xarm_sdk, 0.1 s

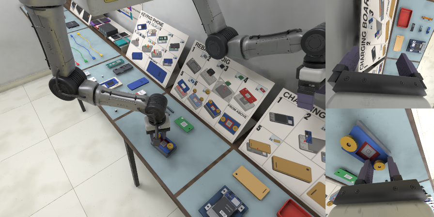R 273 -62 47, 0 0 -100, -46 -89 0, 38. L 617 273 329, 38 0 -93, 0 -100 0, 94. Base. Camera 683 -358 747, -54 43 -73, 62 79 0
right.set_servo_cartesian([273.5, -61.9, 47.2, -179.8, -0.1, -27.2])
right.set_gripper_position(347)
left.set_servo_cartesian([616.6, 273.4, 328.7, -179.8, -22.1, -0.1])
left.set_gripper_position(850)
base.move(0.0, 0.0, 0.0)

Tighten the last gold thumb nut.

right.set_servo_cartesian([274.4, -62.5, 49.2, -179.9, 0.2, -27.3])
left.set_servo_cartesian([616.8, 273.3, 329.0, -179.9, -22.1, -0.1])
base.move(-0.2, 0.0, 0.0)
